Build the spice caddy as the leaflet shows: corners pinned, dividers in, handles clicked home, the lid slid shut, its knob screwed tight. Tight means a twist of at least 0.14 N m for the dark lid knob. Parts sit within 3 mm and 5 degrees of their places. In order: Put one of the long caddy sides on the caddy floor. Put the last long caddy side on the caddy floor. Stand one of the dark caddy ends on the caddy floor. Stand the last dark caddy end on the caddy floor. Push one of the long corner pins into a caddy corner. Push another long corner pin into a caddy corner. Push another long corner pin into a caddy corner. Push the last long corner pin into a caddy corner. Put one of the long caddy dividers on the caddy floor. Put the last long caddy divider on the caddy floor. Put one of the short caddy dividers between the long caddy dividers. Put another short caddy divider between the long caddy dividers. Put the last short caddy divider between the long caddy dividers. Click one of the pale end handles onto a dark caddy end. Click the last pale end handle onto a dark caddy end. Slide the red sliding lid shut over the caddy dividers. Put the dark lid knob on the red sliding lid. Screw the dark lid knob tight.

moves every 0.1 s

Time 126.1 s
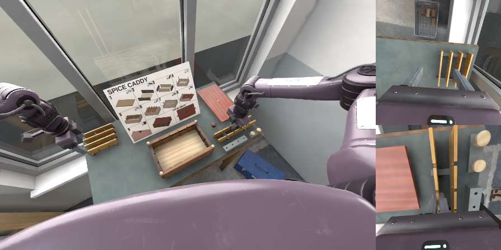C558 R563667351500600500548500412006e600551305 L385641314500600500452500588078e371544248

R501489499
R499477498
R495465497
R488459494
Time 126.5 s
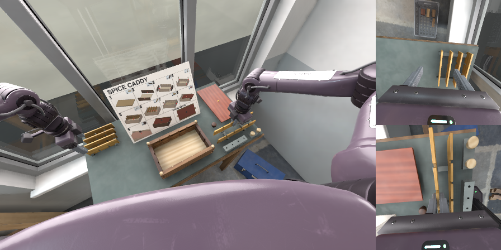C558 R561655350500600500548500412006e603547303 L385641314500600499452500588078e371544247

R474463489e496484503
R459473484e486487511
R448485480499500501500e479495516
R442495478e471501520
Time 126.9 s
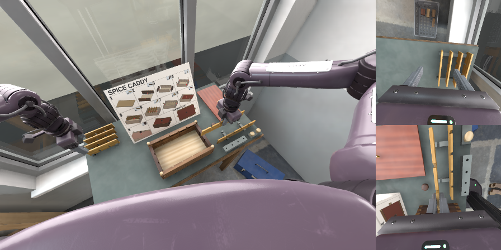C558 R542646343499600499548500412006e599543306 L385642315500600499452500588078e371544248

R441499477499500501500
R442499477
R442499476
R442499476500500501500
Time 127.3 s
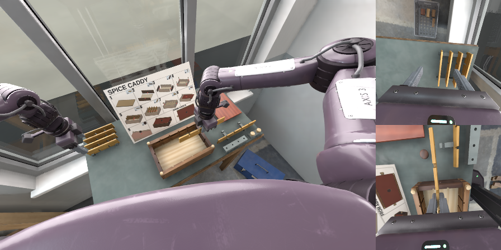C558 R515646333499600499548500412006e583545315 L385642314500600500452500588078e371544248

R442500477499500502500e454507514
R444500478e452504511
R454502482
R465505486
